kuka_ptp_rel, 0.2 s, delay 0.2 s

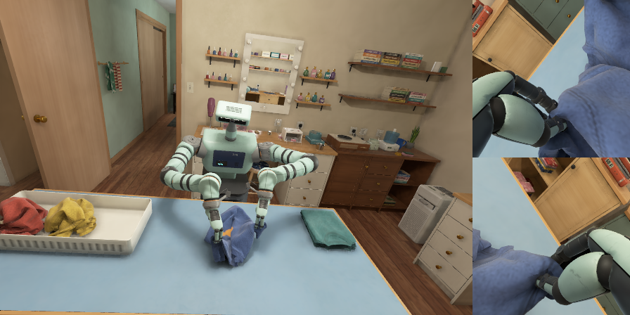R joints 92 34 -44 71 79 -95 62, 708 -62 910, 0 0 -100, 97 25 0, 0, tips 16 38 102, 19 49 106, 5 45 104. L joints 108 60 -80 100 91 -78 85, 627 111 909, 0 0 -100, -99 16 0, 0, tips 16 -38 103, 19 -49 105, 3 -40 103. Torso joints 128. Base. Camera 1306 -98 1514, -91 11 -41, 7 99 11

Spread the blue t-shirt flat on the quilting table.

R: PTP_REL {A1 2.11, A2 2.76, A3 0.21, A4 4.34, A5 5.02, A6 -6.23, A7 6.82}
L: PTP_REL {A1 3.33, A2 1.70, A3 0.60, A4 1.16, A5 4.31, A6 -3.55, A7 1.79}
